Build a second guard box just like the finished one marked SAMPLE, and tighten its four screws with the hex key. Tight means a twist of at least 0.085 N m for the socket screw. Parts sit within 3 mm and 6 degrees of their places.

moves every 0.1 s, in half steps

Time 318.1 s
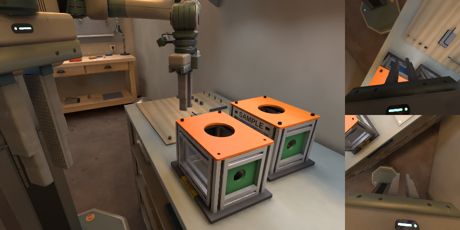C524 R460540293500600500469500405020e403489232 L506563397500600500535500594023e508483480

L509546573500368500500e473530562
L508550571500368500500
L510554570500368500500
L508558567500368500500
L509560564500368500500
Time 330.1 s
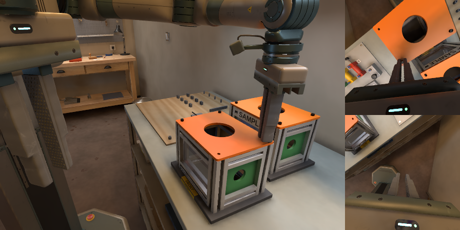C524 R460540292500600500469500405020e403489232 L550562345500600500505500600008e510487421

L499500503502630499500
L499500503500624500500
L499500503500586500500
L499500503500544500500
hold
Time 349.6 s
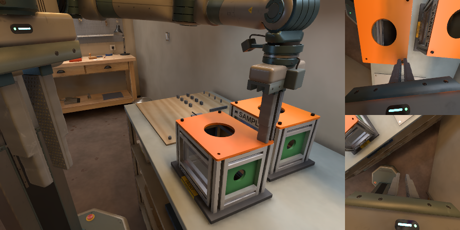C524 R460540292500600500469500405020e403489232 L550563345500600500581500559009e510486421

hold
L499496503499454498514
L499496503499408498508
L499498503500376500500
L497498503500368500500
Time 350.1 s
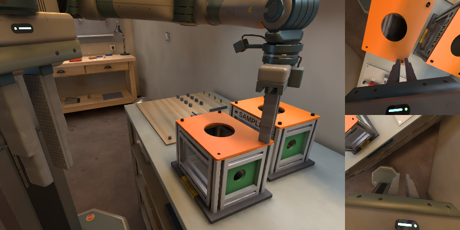C524 R460540293500600500469500405020e403489232 L551562346500600500549500587017e510486421

L496498502500366500500
L496498502500366500500
L499498503500366500500
L499498503499366498500
L499498503499366498500
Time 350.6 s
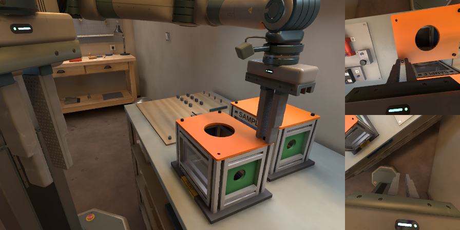C524 R460540292500600500469500405020e403489232 L551562345500600501450500587017e510487420

L497498503497366499500
L498498505498366501500
L498498505498366501500
L498498505500366500500
L499498503500366500500
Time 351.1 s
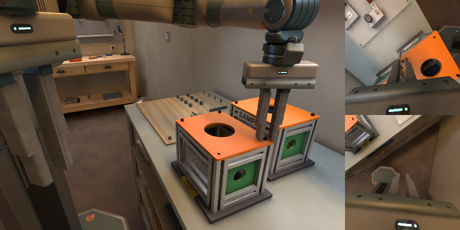C524 R460540292500600500469500405020e403489232 L551562346500600500400500502017e510488421

L499498503499366498500
L497498503499366498500
L497498503499366498500
L497498503500366500500
L496498502498366501500
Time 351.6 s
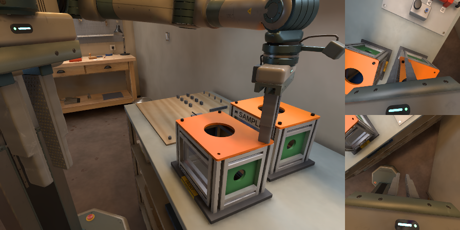C524 R460540292500600500469500405020e403489232 L551562346501600500439501421017e510489421

L496498502498366501500
L496498502499366498500e496516491
L497498503500366500500
L497498503500366500500
L499498503500366500500
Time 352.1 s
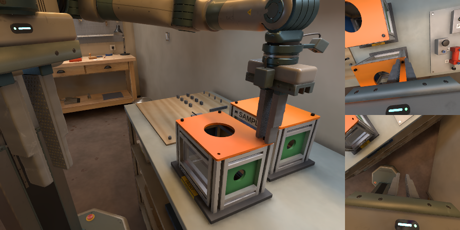C524 R460540292500600500469500405020e403489232 L550562345500600500546500411017e509491421

L499498503500366500500
L499498503499366498500
L497498503499366498500
L497498503500374500500
L497498503500408500500
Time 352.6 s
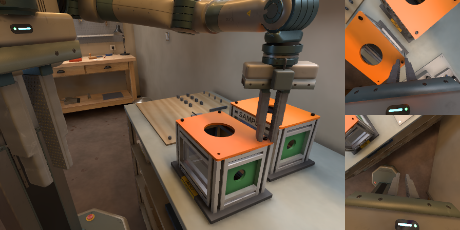C524 R460540292500600500469500405020e403489232 L550563345501600500600499493017e509493421

L499498503500456500483
L497498503500526500500
L496498502500584500500
L499498503500620500500
L499498503500632500500
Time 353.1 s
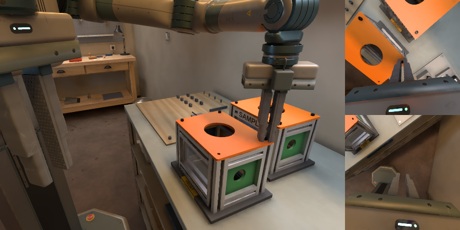C524 R460540292500600500469500405020e403489232 L550563345501600500596500472008e509492421

L499498503500634500500
L499498503500636500500
L500498504500636500500
L500498504500634500500
L500498504500634500500
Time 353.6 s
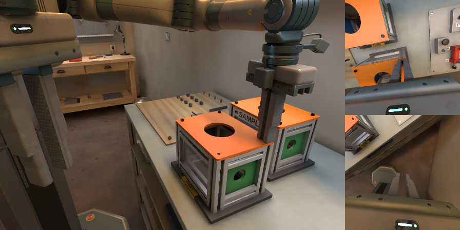C524 R460540292500600500469500405020e403489232 L550563345500600500534500406008e509490421

L500498504500634500500
L500498504500634500500
L500496504500634500500
L500496504500634500500
L500496504500634500500
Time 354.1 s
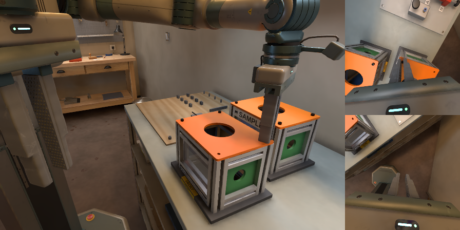C524 R460540292500600500469500405020e403489232 L550563345500600500429500429008e510489421

L500496504500634500500
L500496504499634498500
L500496504499636498500
L500496504501636497500
L500496504502634499500
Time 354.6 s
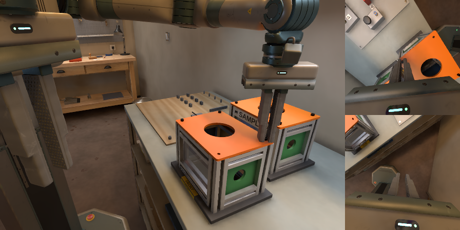C524 R460540292500600500469500405020e403489232 L550563345500600500403500525008e510488421

L500496504502634499500
L500496504500634500500
L500496504500634500500
L500496504500634500500
L500496504501634497500
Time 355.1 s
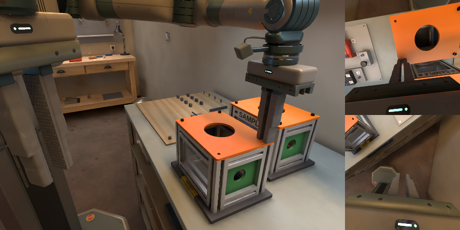C524 R460540292500600500469500405020e403489232 L550563345500600500472500596008e510487421

L500496504501636497500
L500496504500636500500
L500496504500634500500
L500496504502626499500
L500496504501588497500
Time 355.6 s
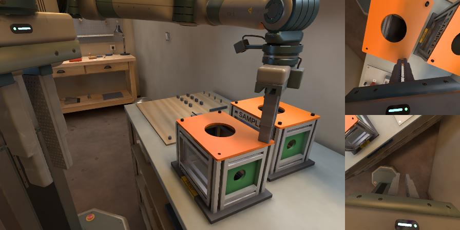C524 R460540292500600500469500405020e403489232 L550563345500600500560500580008e510486421

L500496504500546500500
hold
hold
hold
L500494504499500498514
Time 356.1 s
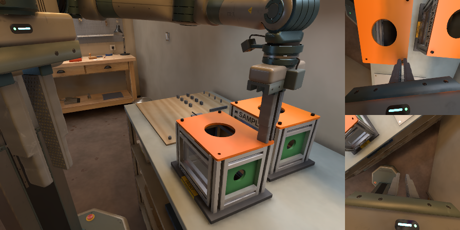C524 R460540292500600500469500405020e403489232 L550563345500600500581500559008e510486421

L500488504
L497470503500498500500
L494448511500494500500
L485434540500478500500
L472434574500456500500
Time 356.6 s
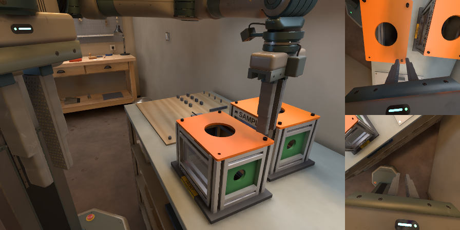C524 R460540292500600500469500405020e403489232 L550555347501600500578499563022e511482424

L462450605500432500500
L455470619498414501500
L454490626499404503500
L452506627499398503500
L452518627501398502500
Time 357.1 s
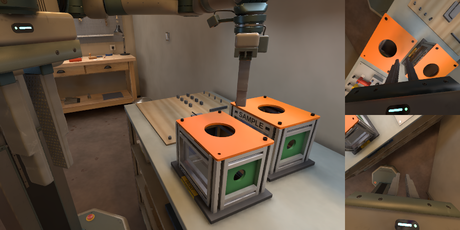C524 R460540293500600500469500405020e403489232 L541549372501600500526500596022e513479454

L451526625501398502500
L452532623499398503500
L454536622499398503500
L455544619499398503500
L457550614499398503500
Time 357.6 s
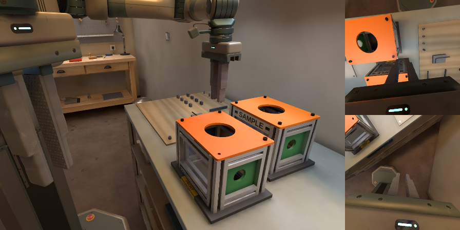C524 R460540293500600500469500405020e403489232 L532555396501600500458501591022e508483481

L457562609499398503500
L460570606501398502500
L463580598501400502500
L465588588501402502500
L471598572500410500500e461544550
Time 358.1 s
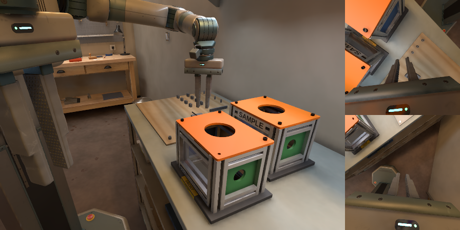C524 R460540293500600500469500405020e403489232 L523573421500600500404500527022e497492501

L477602556500422500500e469542534
L486592537500446500500
L494574520500468500500
L497546508
hold
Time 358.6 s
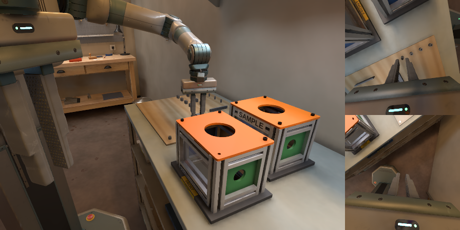C524 R460540293500600500469500405020e403489232 L520592429500600500401500488022e493500506

hold
hold
hold
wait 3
L499498498
hold
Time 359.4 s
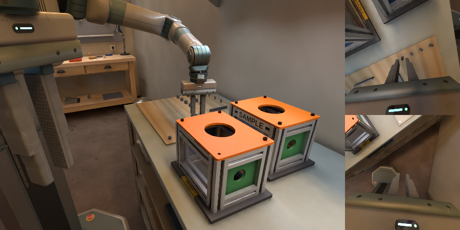C524 R460540293500600500469500405020e403489232 L520592429500600500401500488022e492501506

hold
L497498499
hold
hold
L498512501
L499526503
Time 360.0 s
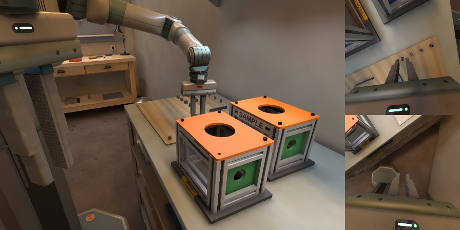C524 R460540293500600500469500405020e403489232 L520593429500600500401500488022e493501506

L499532503
L498528501
L498520501
L498514501
L498508501
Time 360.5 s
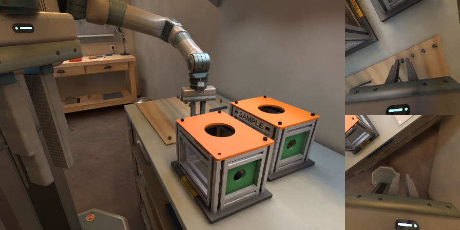C524 R460540293500600500469500405020e403489232 L520599429500600500401500488022e492504505

hold
hold
L500498500500500500478
hold
hold
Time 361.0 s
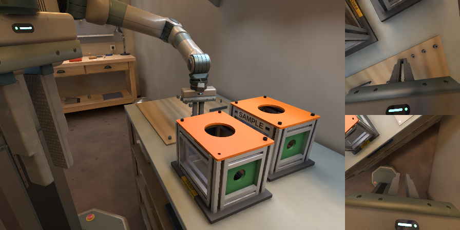C524 R460540293500600500469500405020e403489232 L520599429500600500401500488008e492504504

L498498501
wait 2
L498474501
L497446499500498500500
L499412492500486500500
L497392484500472500500
L496382467500448500500e522454486
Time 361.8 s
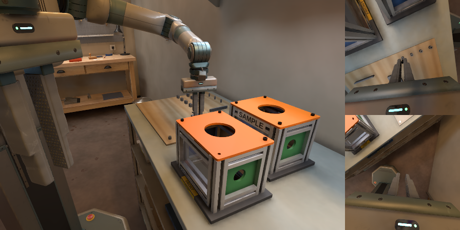C524 R460540293500600500469500405020e403489232 L520587428500600500402500481008e493499506

L497382449500428500500
L496392427500416500500
L496402414501410502500
L495416401501408502500
L497426392500408500500
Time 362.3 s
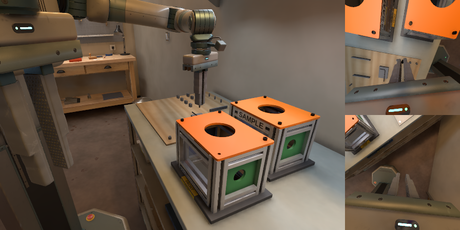C524 R460540293500600500469500405020e403489232 L520564412500600500432500427008e501492495

L497436383500408500500
L499444376500408500500e546484378
L500452373500406500500
L501462370499406498500
L499470371499408498500
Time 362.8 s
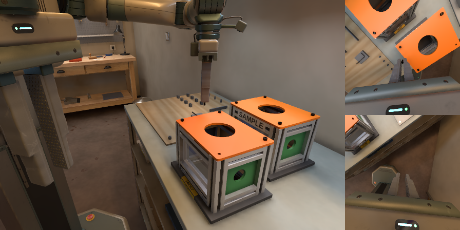C524 R460540293500600500469500405020e403489232 L521552384499600500496500400008e511489468

L496476370499408498500
L494484371499408498500
L494492371499406498500
L494500371499406498500
L495504373499408498500
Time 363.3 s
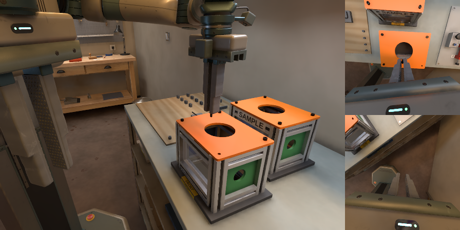C524 R460540292500600500469500405020e403489232 L520549355499600501563501422008e513489439

L498512378498418496500
L498520389497430497500
L499530415497452497500
L499536444497472499500
L498528472
